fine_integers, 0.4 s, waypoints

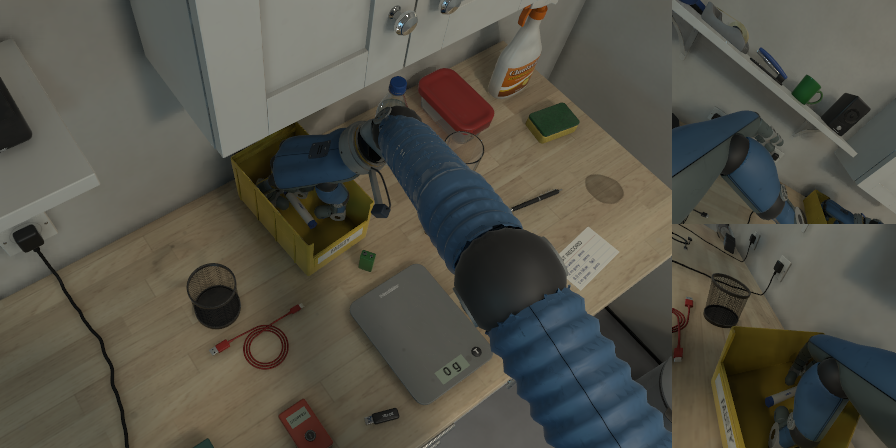R 907 -377 9, 7 -2 -100, 73 68 4, 29, tips 29 37 177, 30 113 179, 11 70 119, -18 65 107. L 657 211 383, 30 -90 -31, -95 -31 0, 154, tips 26 17 196, 37 -167 199, 7 -168 200, -22 -169 194. Camera 364 -16 1052, 39 -33 -86, -57 -82 5
90738,-37695,929,12261,28136,149,2854,2931,3702,17671,2993,11282,17944,1055,7008,11948,-1807,6486,10658,65731,21087,38292,17006,-12347,12379,15360,2643,1728,19639,3708,-16704,19850,701,-16765,19956,-2208,-16858,19365

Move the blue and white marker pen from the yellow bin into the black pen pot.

90802,-37603,1212,12284,28092,182,2185,2931,4202,17571,3093,10782,17844,1055,6966,11960,-1854,6483,10665,65745,21092,38285,17007,-12366,12377,15360,2642,1727,19639,3708,-16704,19850,701,-16765,19956,-2209,-16857,19365
